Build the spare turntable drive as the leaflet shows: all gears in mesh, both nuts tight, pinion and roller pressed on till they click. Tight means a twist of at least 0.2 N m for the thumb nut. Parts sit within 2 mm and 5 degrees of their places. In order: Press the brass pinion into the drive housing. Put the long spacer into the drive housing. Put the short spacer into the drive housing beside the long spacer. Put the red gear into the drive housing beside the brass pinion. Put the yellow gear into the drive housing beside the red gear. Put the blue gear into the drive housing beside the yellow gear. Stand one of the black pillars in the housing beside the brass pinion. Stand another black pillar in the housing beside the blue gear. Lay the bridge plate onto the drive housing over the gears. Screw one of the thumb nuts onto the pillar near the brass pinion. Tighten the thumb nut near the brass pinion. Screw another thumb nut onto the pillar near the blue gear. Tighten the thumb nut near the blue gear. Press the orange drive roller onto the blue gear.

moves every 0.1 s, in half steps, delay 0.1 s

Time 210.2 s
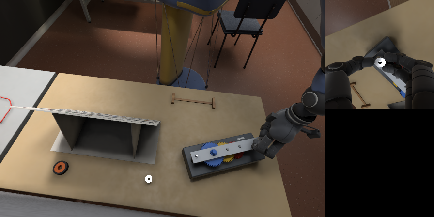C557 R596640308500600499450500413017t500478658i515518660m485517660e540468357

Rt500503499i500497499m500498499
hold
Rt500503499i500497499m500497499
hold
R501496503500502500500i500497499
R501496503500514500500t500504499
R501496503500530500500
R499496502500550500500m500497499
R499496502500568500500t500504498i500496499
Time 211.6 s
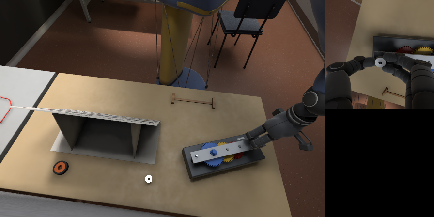C557 R596640308499600500400499501015t500479658i515517660m485516660e527478353

R499496502500594500500
R499496502502596501500
R499496502502596501500
R499496502500594500500
R499496502499594502500
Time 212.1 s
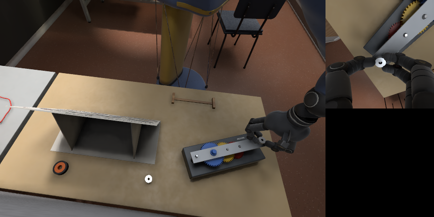C557 R596640307500600501432499573015t500479658i515517660m485516660e518487350

R496496502499594502500
R498496503500594500500
R498498503500594500500
R496498502500594500500e480540491
R498496503500596500500
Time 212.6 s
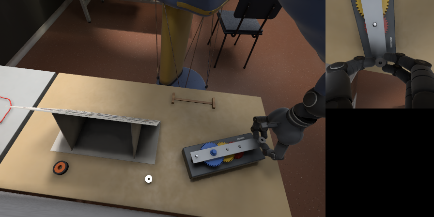C557 R596640307500600501514499599015t500479658i515517660m485516660e511496348

R498496503500596500500
R498496503500594500500
R498496503500594500500
R498496503500594500500
R500496504500594500500e490532494
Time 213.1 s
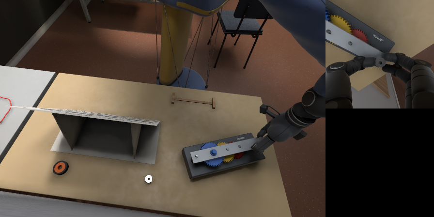C557 R596640307501600501586499551015t500479658i515517660m485516660e507503347

R500496504500594500500
R500496504500596500500
R500496504500596500500
R500496504500594500500
R501496505500586500500
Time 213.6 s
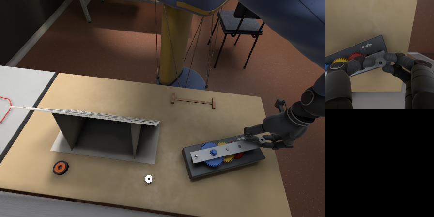C557 R595640307501600500590499457015t500479658i515517660m485516660e504508347

R501496505500578500500e498520496
R500494504500562500500
R500494504500544500500
R501496503500524500500
Ri500497499m500497499
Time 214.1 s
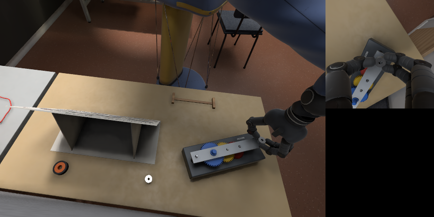C557 R595640308500600500559500419015t500479658i515517660m485516660e503511347

R501494503m500498499
hold
Rt500503499i500498500
Rt500501500i500499500m500499500
Rt500499500i500501500m500501500
Rt500498500i500502500m500502500
R500496504t500497499i500504499m500503499
Rt500496500i500505500m500504500
Rt500496500m500506500
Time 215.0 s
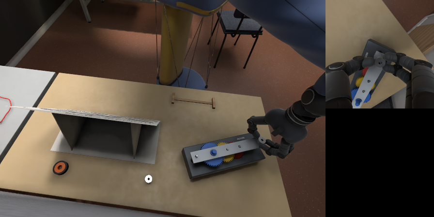C557 R596640308501600500558500418021t500476659i515520660m485519660e503511347

Rt500499500i500503500
hold
hold
hold
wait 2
R501496503500486500500
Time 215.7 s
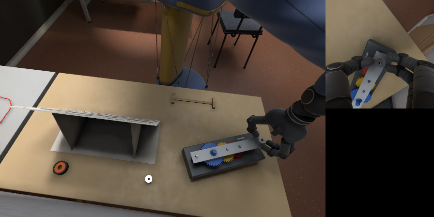C557 R596640308501600500558500418027t500474658i515524660m485524660e503511347

R499496502500466500500
R499496502500446500500
R499498502500428500500e510492499
R499498502500414500500
R499496502500406500500
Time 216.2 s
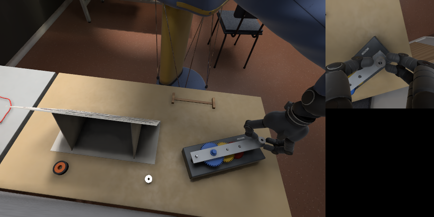C557 R595641307500600501592500461027t500474658i515524660m485524660e504508347

R501494503500404500500e514486499
R501496503500404500500
R497498501500404500500
R499496502498404499500
R501494503498404499500
